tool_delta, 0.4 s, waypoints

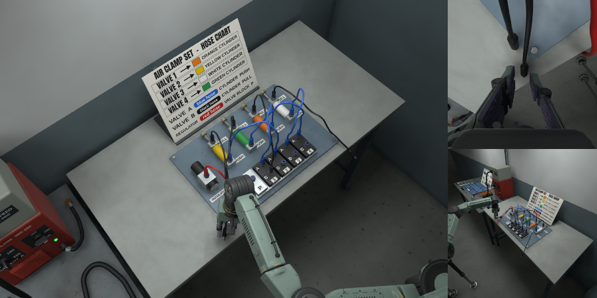R -61 1335 449, -21 96 -17, 98 19 -9, 25. Base. Camera 2236, -4 87 49, 100 5 0

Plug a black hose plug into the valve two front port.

R503503518501500499500
